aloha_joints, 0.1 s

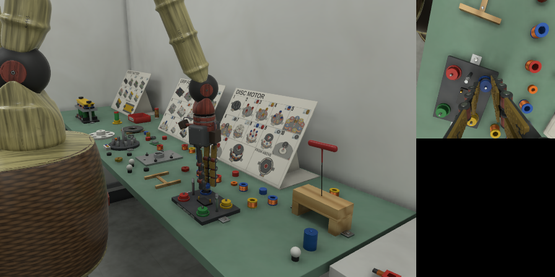R joints 12 14 41 103 0 20 48, 477 -95 50, 1 0 -100, 87 50 0, 24. Torso joints 260. Base. Camera 98 -934 449, 40 87 -28, 91 -42 -1
[0.212, 0.253, 0.715, 1.806, -0.003, 0.358, 0.843, 0.18, 0.260, 0.000, 0.000, 0.000]

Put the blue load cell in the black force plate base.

[0.214, 0.262, 0.722, 1.802, -0.004, 0.344, 0.843, 0.00, 0.260, 0.000, 0.000, 0.000]
